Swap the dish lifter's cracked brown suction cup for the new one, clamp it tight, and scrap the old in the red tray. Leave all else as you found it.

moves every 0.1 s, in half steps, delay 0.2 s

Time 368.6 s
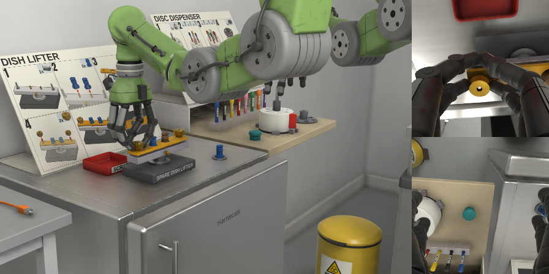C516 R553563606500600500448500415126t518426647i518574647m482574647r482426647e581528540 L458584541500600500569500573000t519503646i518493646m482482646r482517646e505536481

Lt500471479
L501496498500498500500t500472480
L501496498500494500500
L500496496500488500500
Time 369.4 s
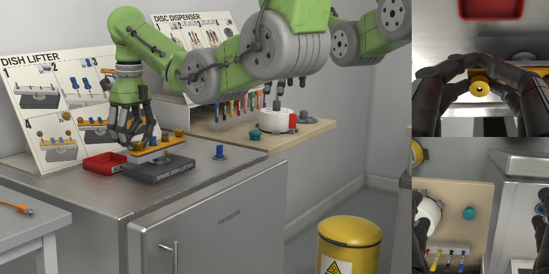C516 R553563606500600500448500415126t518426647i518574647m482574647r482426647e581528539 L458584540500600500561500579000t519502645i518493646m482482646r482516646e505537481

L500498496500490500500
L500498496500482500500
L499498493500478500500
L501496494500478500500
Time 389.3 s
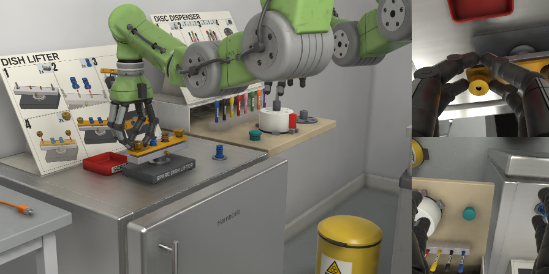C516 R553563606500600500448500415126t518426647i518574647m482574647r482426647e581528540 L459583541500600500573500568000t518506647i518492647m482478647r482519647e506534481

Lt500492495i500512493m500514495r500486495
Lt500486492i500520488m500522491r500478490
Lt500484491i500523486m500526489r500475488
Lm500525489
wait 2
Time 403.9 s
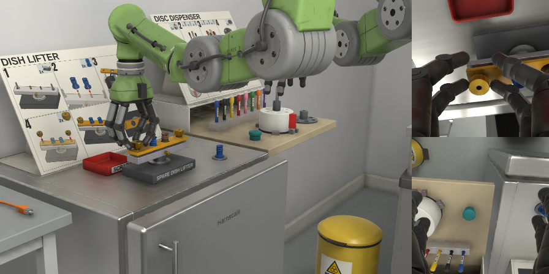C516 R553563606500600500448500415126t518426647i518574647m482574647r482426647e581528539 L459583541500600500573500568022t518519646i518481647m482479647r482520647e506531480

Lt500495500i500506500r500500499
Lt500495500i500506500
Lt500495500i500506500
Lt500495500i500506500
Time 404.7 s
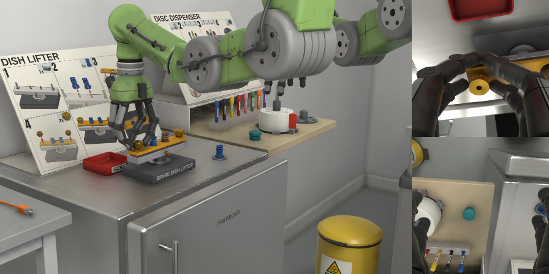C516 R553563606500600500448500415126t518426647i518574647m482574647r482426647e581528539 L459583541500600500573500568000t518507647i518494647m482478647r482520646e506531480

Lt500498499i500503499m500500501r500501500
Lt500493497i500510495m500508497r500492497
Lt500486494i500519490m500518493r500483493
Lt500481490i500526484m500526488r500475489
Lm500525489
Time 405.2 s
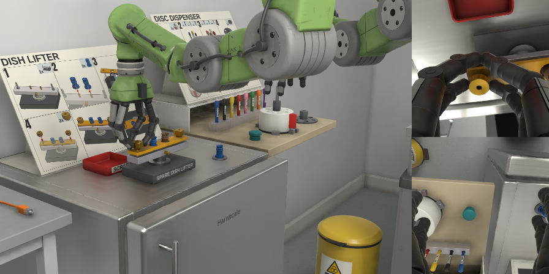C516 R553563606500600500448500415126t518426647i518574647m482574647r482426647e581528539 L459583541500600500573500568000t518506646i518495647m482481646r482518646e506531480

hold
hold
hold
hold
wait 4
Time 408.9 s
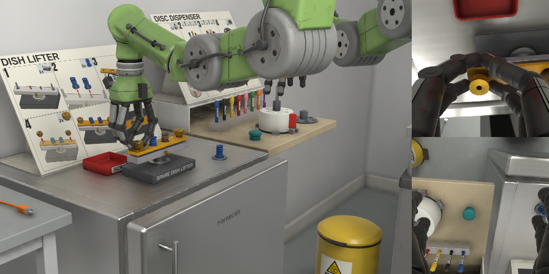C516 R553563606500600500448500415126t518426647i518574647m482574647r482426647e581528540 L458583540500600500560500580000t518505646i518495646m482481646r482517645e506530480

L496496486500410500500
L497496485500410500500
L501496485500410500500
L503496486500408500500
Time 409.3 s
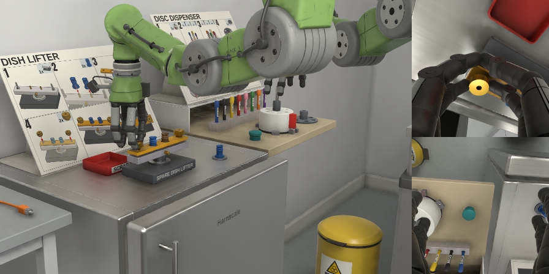C516 R553563606500600500448500415126t518426647i518574647m482574647r482426647e581528540 L457583538500600500500500600000t518505646i518495646m482481646r482517645e506533479

L505496487500408500500
L509496487500410500500
L511496488500410500500
L512496491500408500500
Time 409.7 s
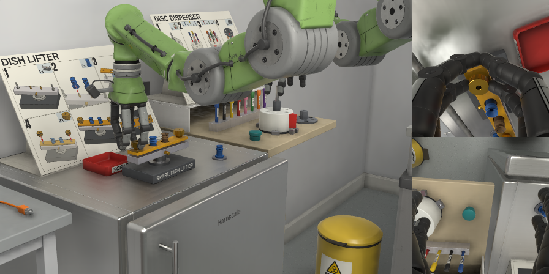C516 R553563606500600500448500415126t518426647i518574647m482574647r482426647e581528540 L458583535500600500437499577000t518505646i518495646m482481646r482516646e507537477

L514496491500408500500
L514496494501408498500
L515496497501410498500
L514494499500410500500
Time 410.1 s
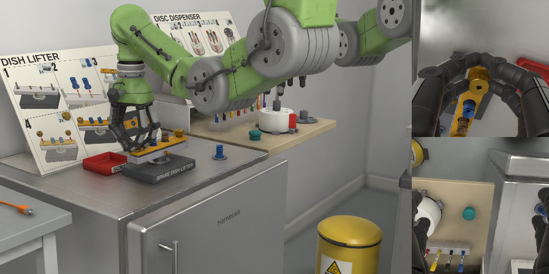C516 R553563606500600500448500415126t518426647i518574647m482574647r482426647e581528540 L461583533500600500402499519000t518505646i518495646m482481646r482517646e509540475

L516494504500410500500
L515496506501408498500
L515496506501408498500
L513496509500412500500
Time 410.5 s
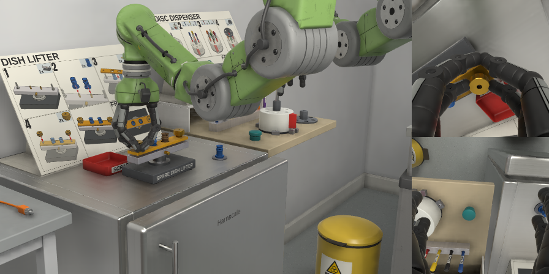C516 R553563606500600500448500415126t518426647i518574647m482574647r482426647e581528540 L464583533500600500412500453000t518505646i518495646m482482646r482517646e510543476

L510496510500424500500
L508496506502442501500
L505496503502468501500
hold
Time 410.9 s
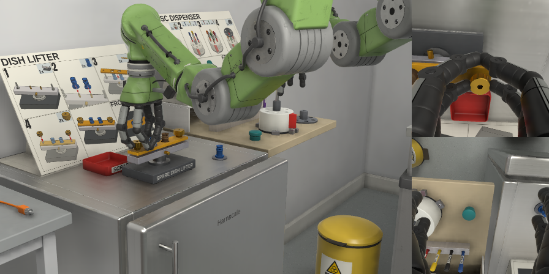C516 R553563606500600500448500415126t518426647i518574647m482574647r482426647e581528540 L466583535500600500451500413000t518505646i518495646m482482646r482518646e510545477

hold
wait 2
L501498498500500500500
hold
hold
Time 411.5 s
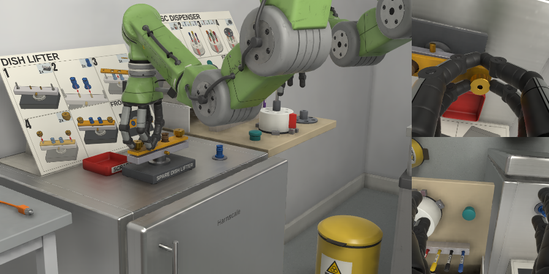C516 R553563606500600500448500415126t518426647i518574647m482574647r482426647e581528540 L466583535500600500455500411000t518505646i518495646m482482646r482518646e510545477

hold
L501498498500500500500
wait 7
Lt500483491
Lt500490494i500517490m500517493r500482492
Lt500506499i500499497m500505498r500495498
Lt500517500i500484500m500495500r500505500
Lt500518501i500481501m500493501r500507501
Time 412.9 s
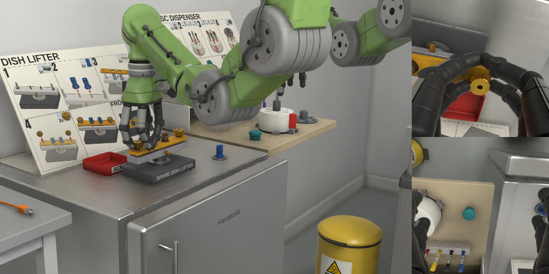C516 R553563606500600500448500415126t518426647i518574647m482574647r482426647e581528540 L466583535500600499455499411000t518506646i518495646m482482646r482518646e510545477

Lm500493501r500506501
Lm500496501
Lm500499500r500501500
hold
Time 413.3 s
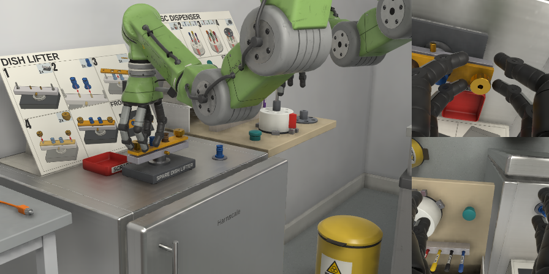C516 R553563606500600500448500415126t518426647i518574647m482574647r482426647e581528540 L466583535500600499455499411031t518524647i518477647m482475647r482524647e510545477

hold
L502500496500502500500
L499498493500524500500
L498496492503550499500
L494496490501574498500
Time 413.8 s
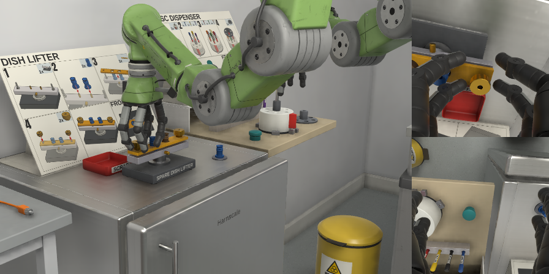C516 R553563606500600500448500415126t518426647i518574647m482574647r482426647e581528540 L466583535500600499449499414032t518524647i518476647m482476646r482524647e510545477

L491498488500592500500
L488500489500600500500
L487500491500600500500
L486496497502600501500
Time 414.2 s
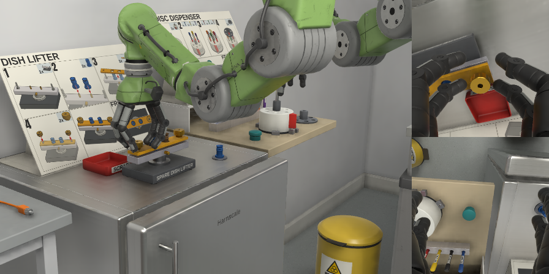C516 R553563606500600500448500415126t518426647i518574647m482574647r482426647e581528540 L464582533500600500408500462032t518524647i518476647m482476646r482524647e509542475

L485498499502600501500
L486498501499600502500
L487498502499600502500
L490498506502602501500
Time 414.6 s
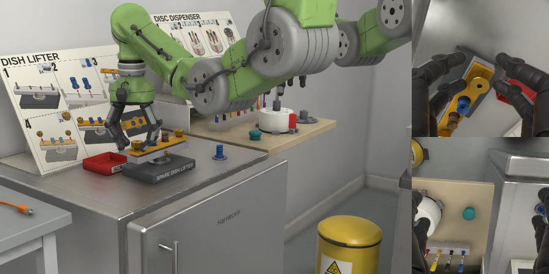C516 R553563606500600500448500415126t518426647i518574647m482574647r482426647e581528540 L460582533500600500407500535032t518524647i518476647m482476646r482524647e508539476

L491498509502602501500
L492498511502600501500
L494500511500600500500
L498498512500600500500
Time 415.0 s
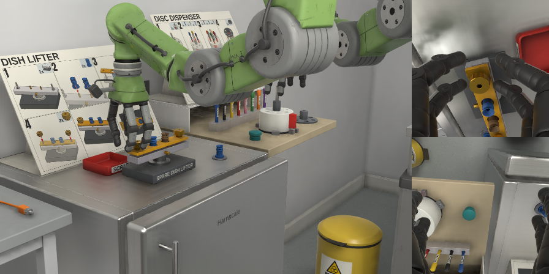C516 R553563606500600500448500415126t518426647i518574647m482574647r482426647e581528540 L458582536500600500457500590032t518524647i518476647m482476646r482524647e506535477

L501498514502600501500
L504498514502602501500
L507500513502600501500
L509500509500586500500
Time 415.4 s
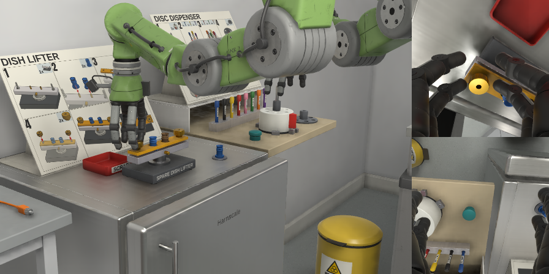C516 R553563606500600500448500415126t518426647i518574647m482574647r482426647e581528540 L458582539500600500531500595032t518524647i518476647m482476646r482524647e506532480

L506498506500566500500
L504498502502538501500
L503498499502514501500
hold
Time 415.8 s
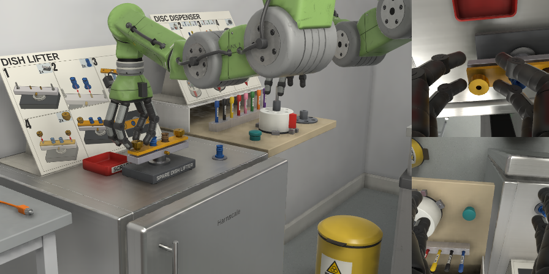C516 R553563606500600500448500415126t518426647i518574647m482574647r482426647e581528540 L459582541500600500573500569032t518524647i518476647m482476646r482524647e506529480

hold
Lt500497500i500502500m500502500r500497500
Lt500495500i500505500m500505500r500495500
Lt500495500r500495500
Lt500495500i500505500m500505500r500495500
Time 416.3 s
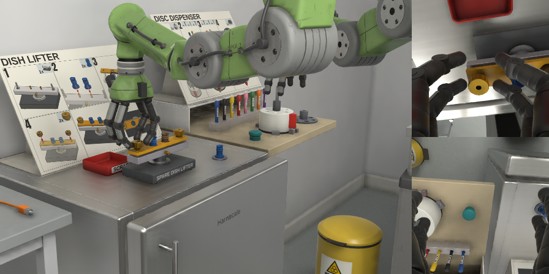C516 R553563606500600500448500415126t518426647i518574647m482574647r482426647e581528540 L459582541500600500573500568028t518522647i518477647m482477646r482522647e506530480

Lt500495500i500505500m500499500r500495500
Lt500495500i500505500m500499500r500495500
Lt500495500i500505500r500499500
Lt500495500i500505500
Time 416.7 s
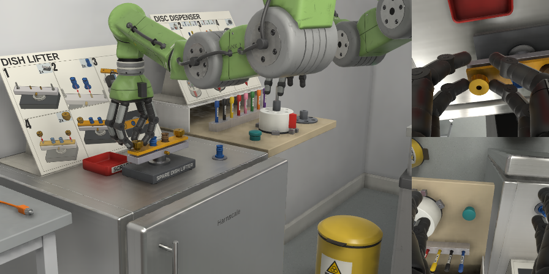C516 R553563606500600500448500415126t518426647i518574647m482574647r482426647e581528540 L459582541500600500573500568016t518515647i518483647m482478647r482518647e506530480

Lt500495500i500505500
Lt500495500i500505500m500501500
Lt500495500i500505500
Lt500495500i500505500
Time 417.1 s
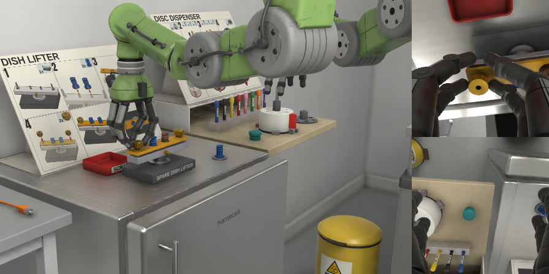C516 R553563606500600500448500415126t518426647i518574647m482574647r482426647e581528540 L459582541500600500573500568004t518509647i518489647m482478647r482518647e506530480

Li500505500
Lt500498499i500504498m500505499r500495498
Lt500493496i500511494m500513496r500487495
Lt500487493i500519489m500521492r500478491
Lt500483490i500524486m500526488r500473487
hold
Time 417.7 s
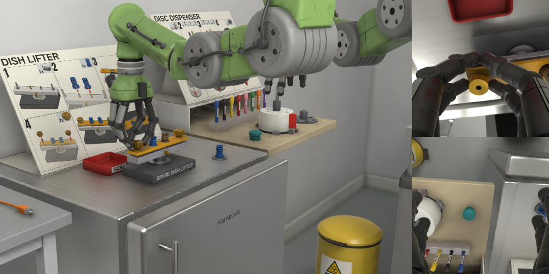C516 R553563606500600500448500415126t518426647i518574647m482574647r482426647e581528540 L459583541500600500573500568000t518505646i518493646m482480647r482517646e506530480

hold
hold
hold
Lm500525489
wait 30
L497498494500476500500
L494498490500452500500
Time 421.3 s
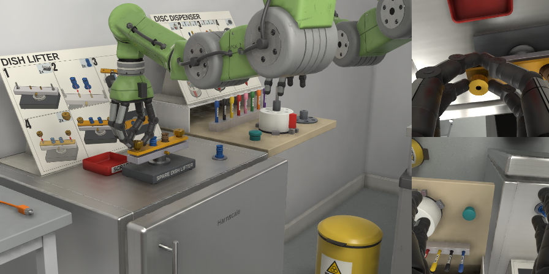C516 R553563606500600500448500415126t518426647i518574647m482574647r482426647e581528540 L459583541500600500573500568000t518504645i518494646m482481646r482516646e506530480

L494498486500432500500r500474488
L495498484500416500500
L496498482500410500500
L501498482500408500500
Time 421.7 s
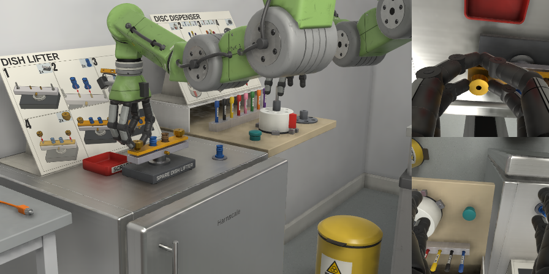C516 R553563606500600500448500415126t518426647i518574647m482574647r482426647e581528540 L458583539499600500541500591000t518504645i518494646m482481646r482516646e506532479

R502498496 L502498483500408500500
L505498482501410498500
L509498484501410498500
L510498485498410499500
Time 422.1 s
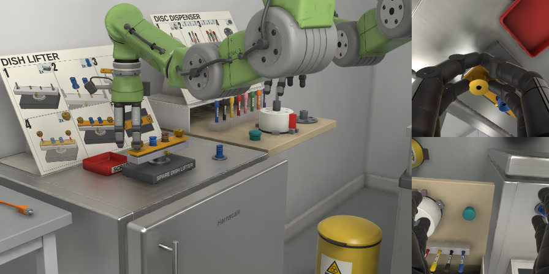C516 R553563606500600500448500415126t518426647i518574647m482574647r482426647e581528540 L457583536499600500474499597000t518504645i518494646m482481646r482516646e506535477

L511496488498410499500
L513498489500410500500
L515496492500410500500
L516496495501410498500
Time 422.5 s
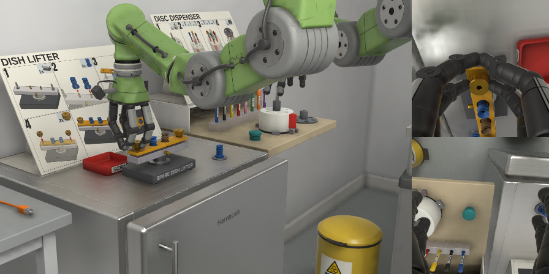C516 R553563606500600500448500415126t518426647i518574647m482574647r482426647e581528540 L459582534500600500419500558000t518504645i518494646m482481646r482516646e508539476

L516496500501408498500
L515496501500410500500
L516496504500410500500
L517496507501408498500
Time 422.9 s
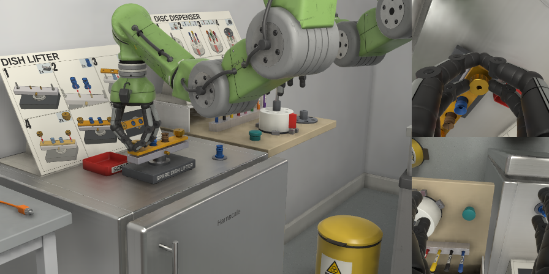C516 R553563606500600500448500415126t518426647i518574647m482574647r482426647e581528540 L462582533500600500400500494000t518504645i518494646m482481646r482516646e509542475

L514496508501408498500
L512496511500412500500
L509494512500426500500
L506494510500444500500e499496506
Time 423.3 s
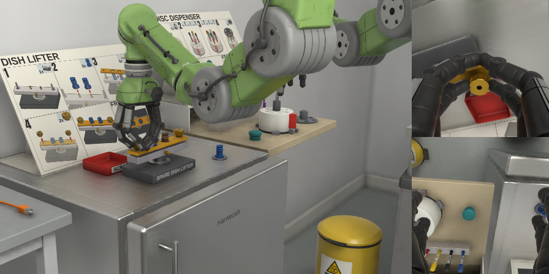C516 R553563606500600500448500415126t518426647i518574647m482574647r482426647e581528540 L465582534500600500427500432000t518504645i518494646m482482646r482517646e510544476

L503496506502468501500r500473487
hold
hold
hold
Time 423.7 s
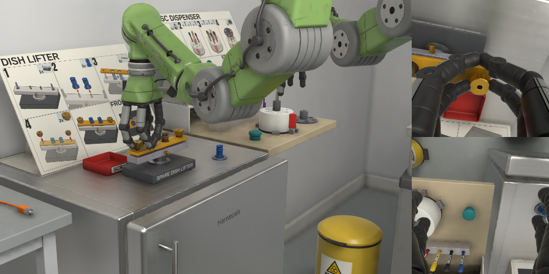C516 R553563606500600500448500415126t518426647i518574647m482574647r482426647e581528540 L466582535500600499455499411000t518504645i518494646m482482646r482517647e510544477

hold
L501498498500500500500
hold
hold
hold
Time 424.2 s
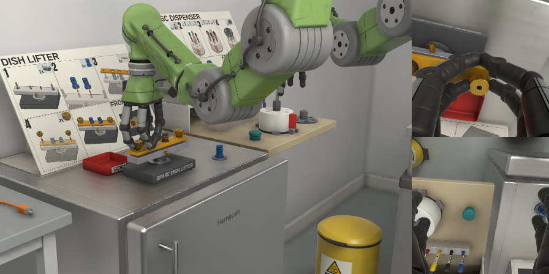C516 R553563606500600500448500415126t518426647i518574647m482574647r482426647e581528540 L466582535500600499456499410000t518504645i518494646m482482646r482517647e510544477

L501498498500500500500
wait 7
Lt500485492i500523487
Lt500492494i500515491m500518492r500480491
Lt500507499i500498498m500506498r500494497
Lt500518501i500484501m500496500r500506500
Lt500518502i500482502m500494501r500508500
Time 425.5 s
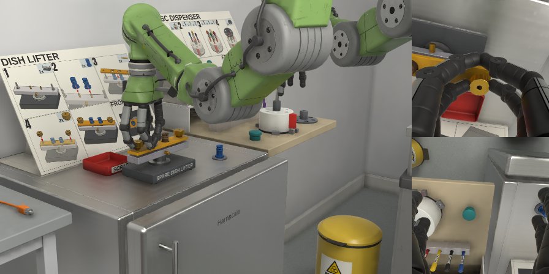C516 R553563606500600500448500415126t518426647i518574647m482574647r482426647e581528540 L466582535500600499456499410000t518506645i518494645m482481646r482517647e510544477

Lr500508500
Li500492501r500504500
Lm500499500r500501500
hold
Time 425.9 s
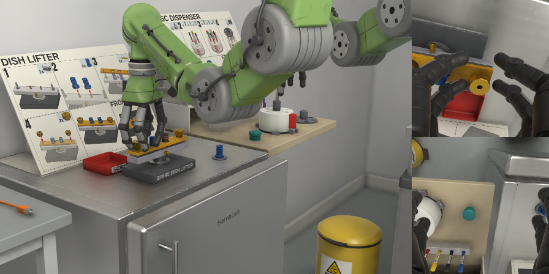C516 R553563606500600500448500415126t518426647i518574647m482574647r482426647e581528540 L466582535500600499456499410030t518524647i518477646m482476647r482525646e510544477

hold
L502498496500504500500
L500496496503526499500
L497494494503550499500
L491496491500574500500
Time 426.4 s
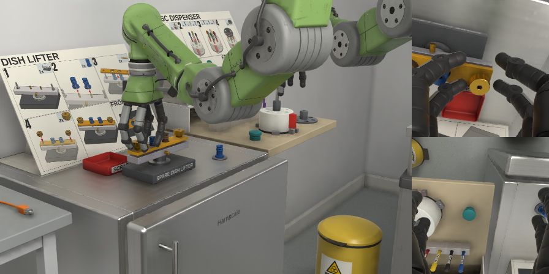C516 R553563606500600500448500415126t518426647i518574647m482574647r482426647e581528540 L466582535500600499453499412032t518524647i518476647m482476647r482525646e510544476

L490498490500590500500
L490500490500598500500
L487500491502600501500
L485500494500602500500
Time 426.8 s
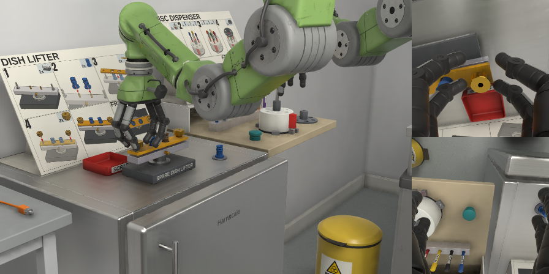C516 R553563606500600500448500415126t518426647i518574647m482574647r482426647e581528540 L464582534500600500412500453032t518524647i518476647m482476647r482525646e509541475

L485498499500602500500
L486498501502600501500
L487500502501600503500
L488498505501600503500
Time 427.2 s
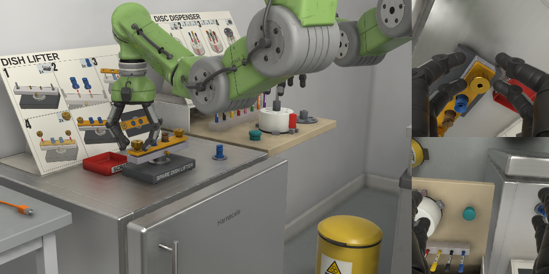C516 R553563606500600500448500415126t518426647i518574647m482574647r482426647e581528540 L461582533501600500404501527032t518524647i518476647m482476647r482525646e508538476

L489498508500602500500
L492498511500602500500
L495498513502600501500
L498498512502600501500
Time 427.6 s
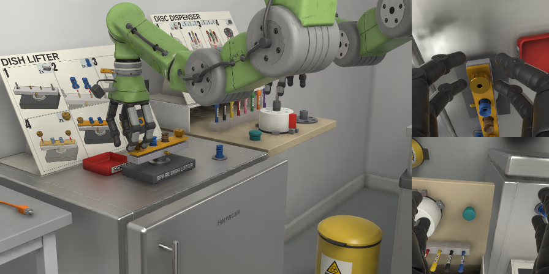C516 R553563606500600500448500415126t518426647i518574647m482574647r482426647e581528540 L458582535500600499449501586032t518524647i518476647m482476647r482525646e506534478

L501498512502600501500
L504498514500600500500
L507498513500598500500
L508498511502586501500
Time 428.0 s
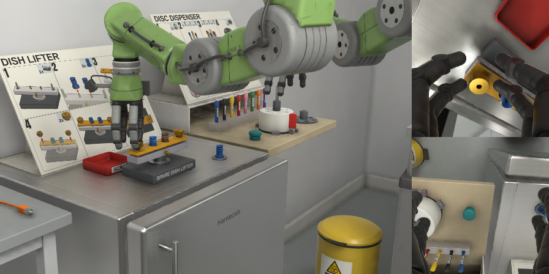C516 R553563606500600500448500415126t518426647i518574647m482574647r482426647e581528540 L457582538500600500521500598032t518524647i518476647m482476647r482525646e506531480

L508500506502568501500
L504500502500538500500
L501500498500514500500
hold
